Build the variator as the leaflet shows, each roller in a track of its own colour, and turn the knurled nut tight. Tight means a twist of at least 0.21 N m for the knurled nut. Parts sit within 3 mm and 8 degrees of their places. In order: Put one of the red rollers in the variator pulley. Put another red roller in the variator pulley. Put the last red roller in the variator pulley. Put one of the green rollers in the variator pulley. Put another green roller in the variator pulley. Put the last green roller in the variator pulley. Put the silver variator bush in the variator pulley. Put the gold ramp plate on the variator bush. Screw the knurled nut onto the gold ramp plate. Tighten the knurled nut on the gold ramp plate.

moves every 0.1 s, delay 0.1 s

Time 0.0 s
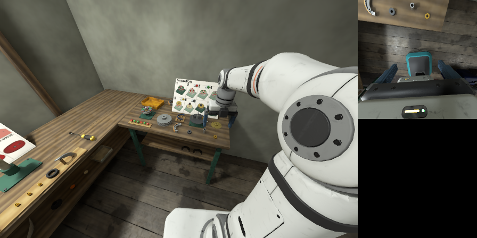C539 R546602355500600500600500492110e539520266

hold
B500500503
B500500511
B500500523
R499500500 B500500539
B500500553
B500500568
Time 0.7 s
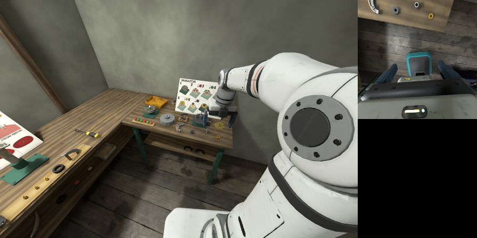C539 R546602355500600500600500492110e539520266

R499500500 B501501579
B501501591
R499500500 B501502600
B501502609
R500499499500499500500 B501502615
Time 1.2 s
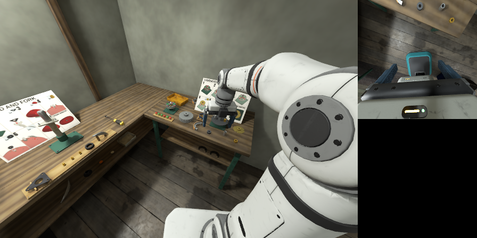C539 R546602355500600500600500492110e539520266

R499500500 B501503617
B500504617
B501506615
B501507608
B500506602
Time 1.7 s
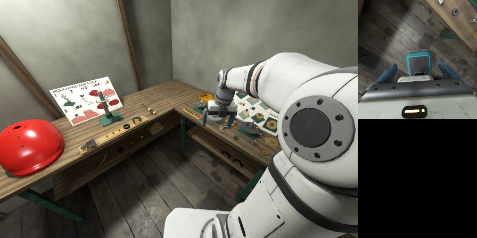C539 R546602355500600500600500493110e540520265

B501508597
R499500501 B502510585
B500507571
B501509557
R499501502500501500500 B502510540
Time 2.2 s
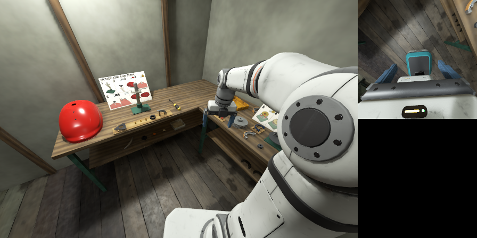C539 R545601355500600500600500493110e539520266

B500509525
R504498498 B502509514
B506510507
B513510502
B521509496
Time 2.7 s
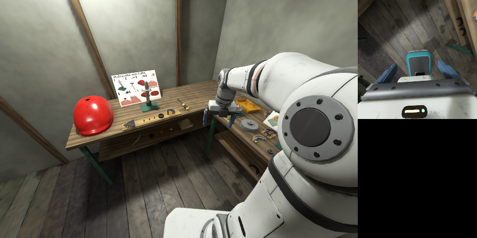C539 R546602355499600500600501492110e539520266

R500501501 B528508488
B534507484
B540507483
B545506483
B549505483
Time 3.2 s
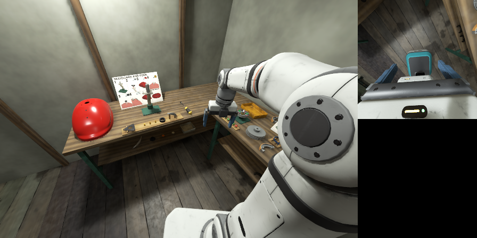C539 R546602355499600500600501492110e539520266

B552504483
B554504483
B555503483
B556502483
B554502484
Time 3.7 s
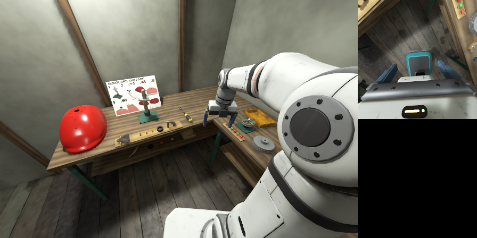C539 R546602355499600500600501492110e539520266

B552501484
B548501484
B544500485
B539500485
B533499485
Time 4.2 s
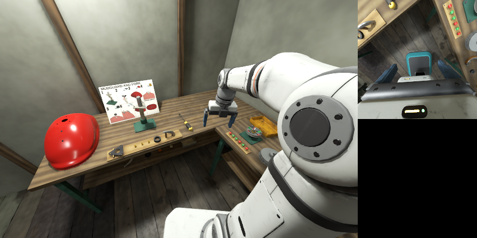C539 R546602355499600500600501492110e539520266

B526499485
B518499485
B511499486
B504499487
B500498483
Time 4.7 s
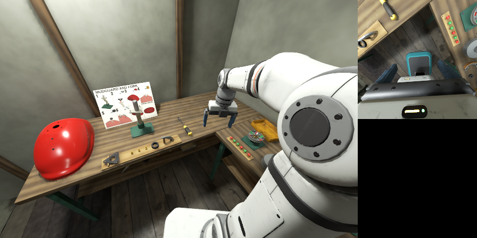C539 R546602355499600500600501492110e539520265

B499498475
R501500500 B500497464
B500497450
R501500500 B500497436
B500497422
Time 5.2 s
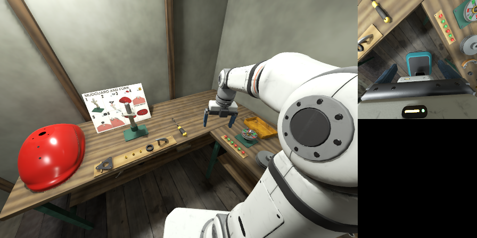C539 R546602355499600500600501492110e539520266

R501500500 B500497410
B499497399
R501500500 B500496390
R501500500500501500500 B500495383
R501500500 B500495379
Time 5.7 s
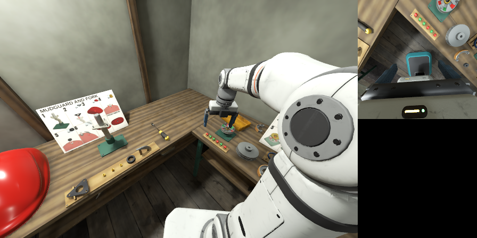C539 R547602355499600500600501492110e539520266

B499495376
B501492379
B500494383
B499493388
R500500500 B500490401
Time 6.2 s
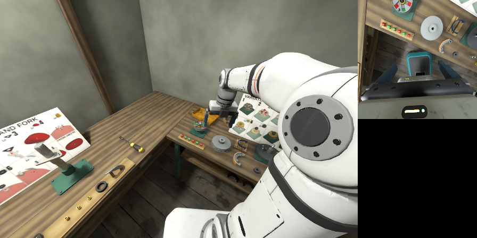C539 R547601355500600500600500491110e540520266

B498491411
R497499499 B497491421
B498488437
R502501502 B496489450
B496489463
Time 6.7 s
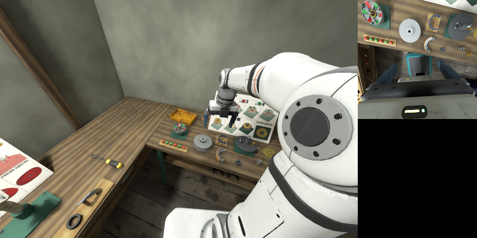C539 R547602355499600500600501492110e539520266

R498499499500499500500
hold
R497500499
hold
hold
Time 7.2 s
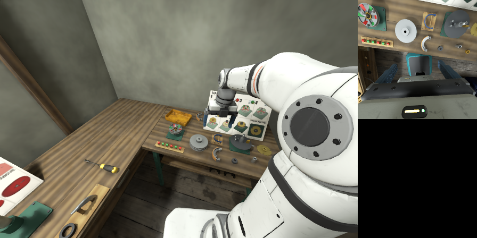C539 R546602355499600500600501492110e539520266

hold
hold
R496501501500501500500 B500500500
R491503502500502500500
R482506506500503500500
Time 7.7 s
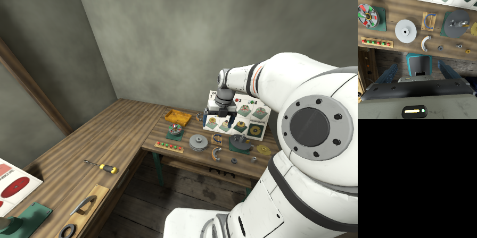C539 R544602355499600500600501491110e539520266

R473508506500504500500
R463510510500505500500
R458512513500505500500
R457512512500506500500
R457511511501506501500
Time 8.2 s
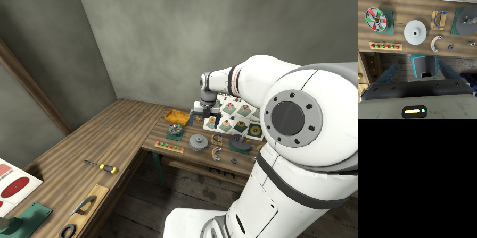C539 R526608361500600500598500482110e537521273

R457512511501505501500
R457512511500505500500
R460511511500505500500
R466510510500505501500
R476507507500504501500
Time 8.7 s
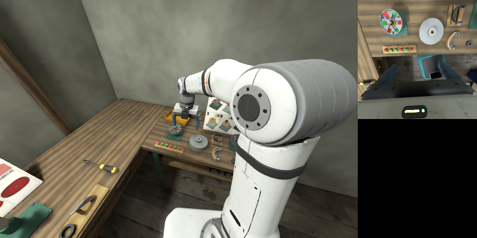C539 R505614366500600500596500473110e531523283

R485503504
R493501502501501500500
hold
hold
hold
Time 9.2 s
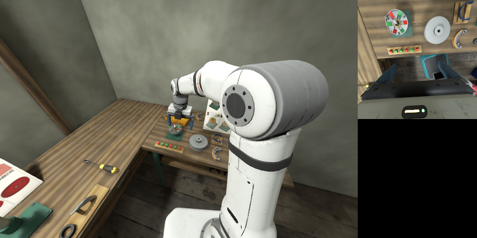C539 R501615368500600501596500471110e529524285

R500503500500500501460
R500508500500500501460
R500516500500500500460
R499524500500500500460
R499530501500500500460
R499534501500500500460
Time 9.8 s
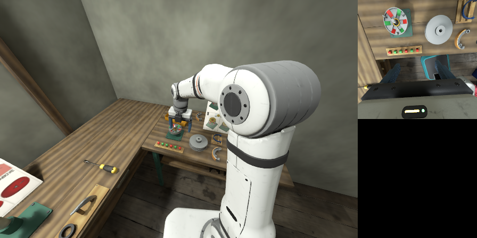C539 R501622368499600501596501471084e528525289

R500536500500500500460
R500536498500500500460
R500537498500500500460
R500537499500500500467
R500534500
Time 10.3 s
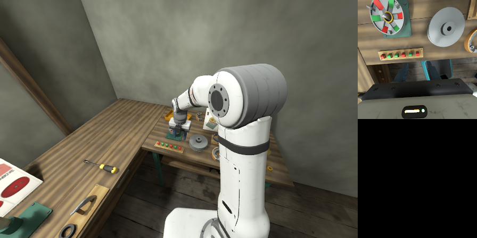C539 R501641368500600500596500471039e525529298

R500528500
R500519500
R500512501
R500505500
R500502500
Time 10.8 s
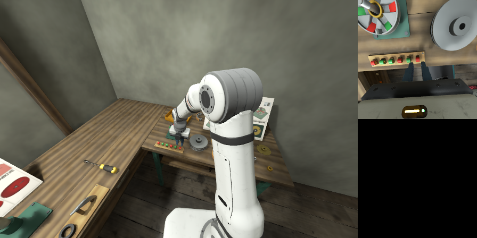C539 R501653368500600500596500471020e523531303

hold
hold
R500501500
R500504500
R500507501
R500510501
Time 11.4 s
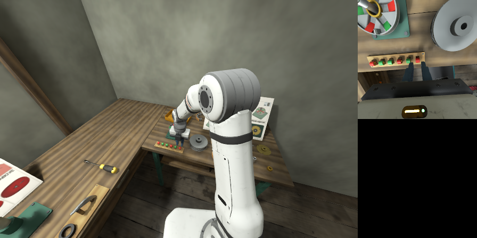C539 R501654368500600500596500471020e523532304

R501511501
R501513501
R500513501
R500512501
R500508500
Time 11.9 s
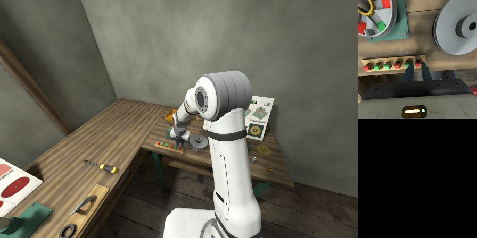C539 R501660368500600500596500471020e522534308

R500505500
R500502500
hold
R500500500
hold
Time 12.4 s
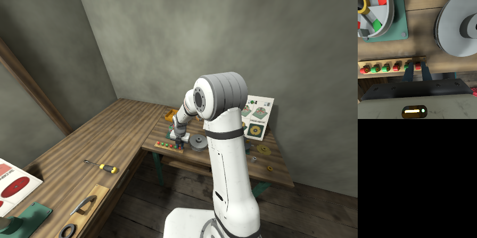C539 R501662369500600500596500471020e521535309

R500500500500500500480
hold
hold
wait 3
R500497500
R500493500
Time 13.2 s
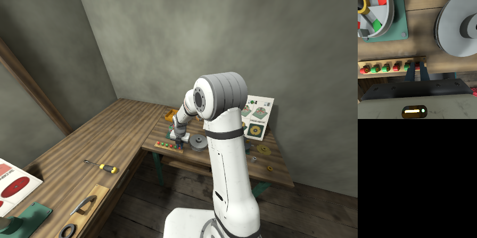C539 R501662369500600500596500471012e521535309

R500486500500501500500
R499480501500502500500
R499473504500506500500
R498469509500509500500
R495470518500512500500
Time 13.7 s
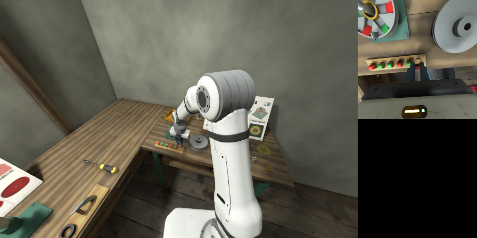C539 R501652370500600500594501465012e523532303

R490476525500513500500
R488485531500513500500
R488491534500514500500
R487494536500514500500
R487495536500514500500
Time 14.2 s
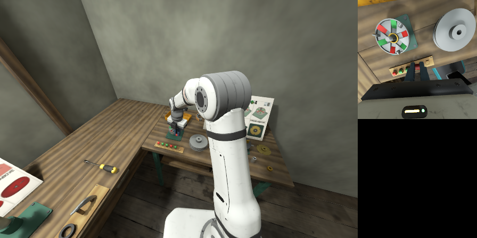C539 R496643384500600500583500444012e521536311

R486496535501513500500
R487499532501513500500
R490505524501510500500
R493510515500507501500
R497511507
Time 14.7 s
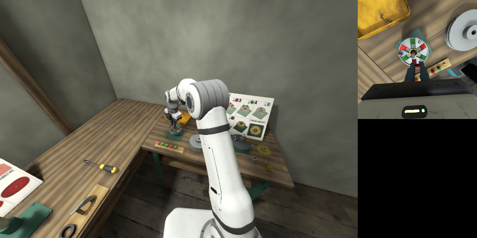C539 R490643400500600500569500428012e517545321

R499508502
R500504500
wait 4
R500500499
hold
hold
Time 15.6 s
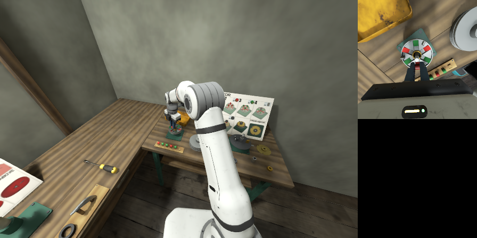C539 R489646401499600500568501427012e517546322

hold
R500501500
R501503500
R501506500
R501508500500501499500
R500508500
R500507500
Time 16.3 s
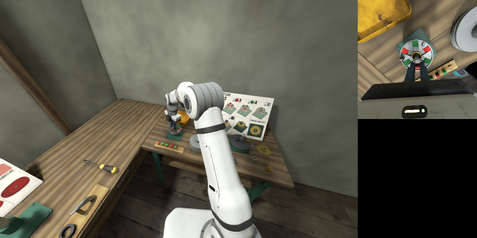C539 R489649401500600500568500426012e516547323

R500505500
R500503500
hold
hold
hold
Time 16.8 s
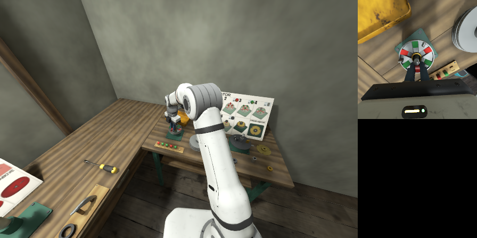C539 R489651401500600500567500426012e516548324

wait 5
R500500500
R500501500
R501502500
R501503500500499500500
R501503500
R500503500
R500504499
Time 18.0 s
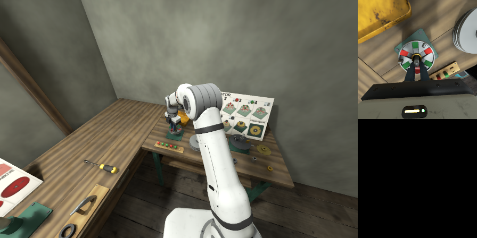C539 R490652401500600501568500427012e516548324

hold
hold
R500500500
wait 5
R500500500500500500515
R500500500500500500505
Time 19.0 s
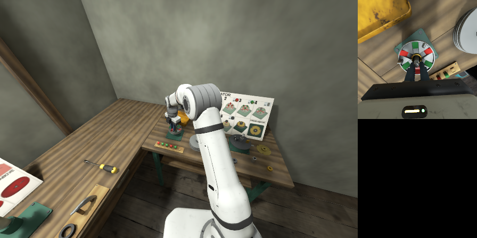C539 R490652401500600500568500427012e516548324

hold
hold
hold
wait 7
R501498500
R501494501
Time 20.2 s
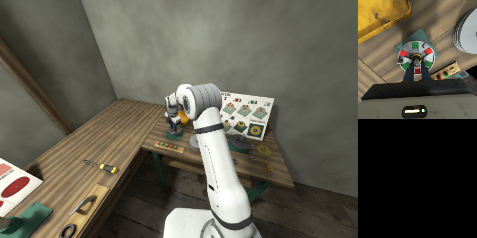C539 R490652401500600500568500427017e516548324

R500487500
R500482498500500500504
R500477496500499500500
R500476492500498500500
R498483480500493500500
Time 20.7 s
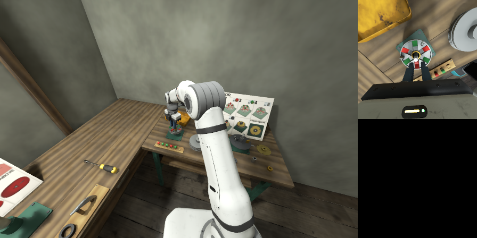C539 R490643400500600501569500428021e517544320

R497493469500489500500
R497499463500486500500
R498502463500484500500
R497506463500483500500
R497510464500483500500
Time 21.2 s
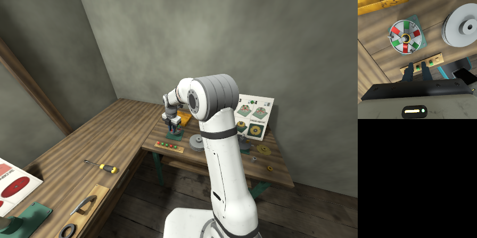C539 R488642382500600501585501447021e518535308

R498517470499483500500
R498524477499484500500
R498530486499487500500
R498531493500491500500
R499526497
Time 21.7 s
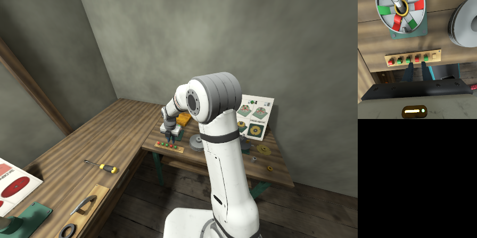C539 R487655372500600500595500470021e516535307

R500520499
R501513499500500500500
R501508500
hold
R500501500
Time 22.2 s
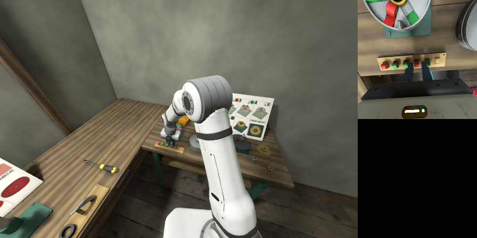C539 R487661371500600500596500471021e515538311

hold
hold
hold
R499500499
R498500499500500500479
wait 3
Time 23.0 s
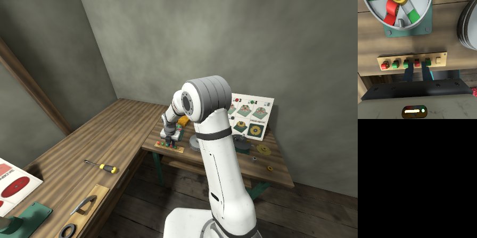C539 R487661371500600500596500471015e514538311

hold
hold
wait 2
R500497500
R500495500
R500489500
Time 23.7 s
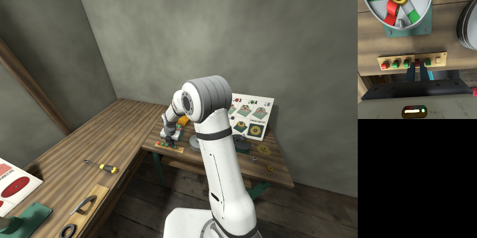C539 R487660371500600500596500471012e515537310

R500484500500499500500
R501477501500496500500
R501471502500493500500
R501467508500489500500
R501466515500487500500
